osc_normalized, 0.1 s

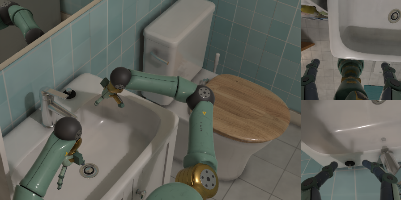R 496 -308 943, 48 -10 -87, 16 99 -3, 34, tips 0 -24 96, 0 21 97. L 358 19 991, 0 0 -100, 0 -100 0, 83, tips 0 50 96, 0 -49 97. Camera -194 628 2021, 35 -65 -68, -85 -53 7

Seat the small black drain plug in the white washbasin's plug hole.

[0.135, -0.032, -0.047, -0.018, -0.086, -0.035, 0.70, 0.000, -0.036, 0.011, 0.000, 0.091, 0.037, 0.000, 0.000, 0.000, 0.000, 0.000, 0.000, -1.00, 0.000, 0.000, 0.000, 0.000, 0.000, 0.000]
